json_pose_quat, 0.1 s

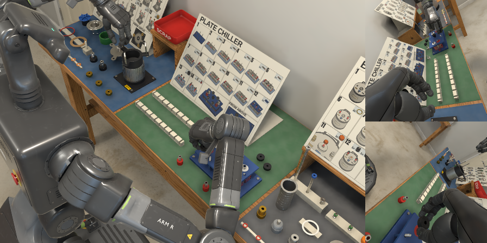R 419 -178 123, 23 6 -97, -21 98 1, 17, tips 15 31 124, 25 61 126, 6 63 125, -10 41 57, -22 41 52. L 402 265 264, 0 0 -100, -39 92 0, 14, tips 15 -32 124, 24 -61 126, 6 -61 125, -10 -40 66, -22 -40 59. Base. Camera -105 -747 1103, 41 53 -75, 79 -61 0
{"right": {"position": [0.419, -0.178, 0.123], "rotation": [0.119, -0.107, 0.987, 0.017], "gripper": 0.017, "thumb": [0.015, 0.031, 0.124], "index": [0.025, 0.061, 0.126], "middle": [0.006, 0.063, 0.125], "ring": [-0.010, 0.041, 0.057], "little": [-0.022, 0.041, 0.052]}, "left": {"position": [0.402, 0.265, 0.264], "rotation": [0.001, 0.198, -0.980, 0.001], "gripper": 0.014, "thumb": [0.015, -0.032, 0.124], "index": [0.024, -0.061, 0.126], "middle": [0.006, -0.061, 0.125], "ring": [-0.010, -0.040, 0.066], "little": [-0.022, -0.040, 0.059]}, "base": [0.000, 0.000, 0.000]}

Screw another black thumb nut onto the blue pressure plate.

{"right": {"position": [0.453, -0.182, 0.123], "rotation": [0.107, -0.016, 0.994, 0.006], "gripper": 0.002, "thumb": [0.017, 0.047, 0.119], "index": [0.023, 0.052, 0.123], "middle": [0.006, 0.057, 0.122], "ring": [-0.010, 0.042, 0.056], "little": [-0.022, 0.042, 0.051]}, "left": {"index": [0.024, -0.061, 0.125]}}
